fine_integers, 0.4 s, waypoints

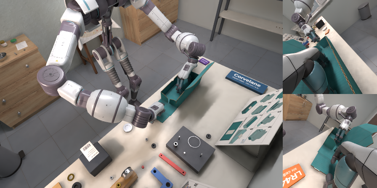R 666 -265 18, -1 15 -99, -3 99 15, 22, tips 25 29 133, 25 88 135, 8 54 93. L 653 45 21, 14 1 -99, -3 100 0, 104, tips 20 2 154, 30 -127 154, 6 -117 154. Base. Camera 1033 -674 907, -49 41 -77, 73 68 -10
66554,-26530,1789,524,-31268,-2361,2222,2461,2853,13295,2518,8800,13488,831,5431,9283,65273,4533,2122,-421,29992,91,10371,2034,183,15369,2957,-12727,15380,583,-11729,15397,0,0,0

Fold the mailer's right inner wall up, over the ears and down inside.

66836,-26541,1389,504,-31269,-2319,2254,2485,2776,13338,2520,8807,13484,831,5465,9264,65372,4808,662,-435,30039,77,11776,2234,1183,15269,2949,-12575,15476,609,-12792,15453,30,-14,0
